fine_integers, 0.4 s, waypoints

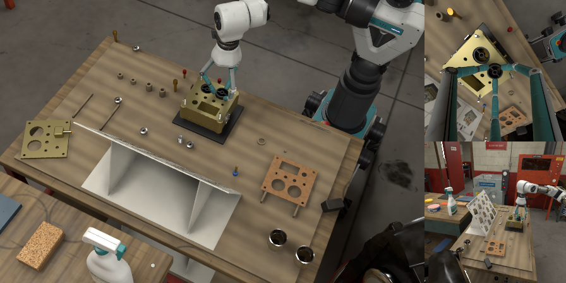R 579 -335 115, 0 1 -100, -42 91 1, 34, tips 0 -24 199, 19 11 199, -20 11 199. Base. Camera 1451 65 1250, -51 -24 -83, -51 86 7
57914,-33487,11492,-6789,30647,174,3367,0,-2394,19891,1947,1107,19912,-2040,1140,19904,0,0,0

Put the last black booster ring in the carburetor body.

57895,-33456,11545,-6789,30646,172,3844,0,-2668,19910,2165,1276,19938,-2262,1307,19927,-10,-50,1
